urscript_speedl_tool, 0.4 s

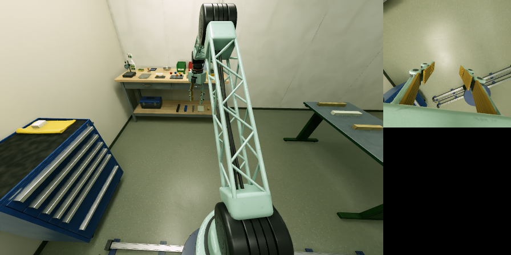R 42 542 1024, -1 100 0, 81 1 -59, 87. Base. Camera 877, 0 64 77, 100 0 0

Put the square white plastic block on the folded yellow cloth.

speedl(in_tool([0.000, 0.000, 0.000, 0.00, 0.00, 0.00]), a=5)
rq_move(129)
set_base([-0.151, -0.191, -0.220])
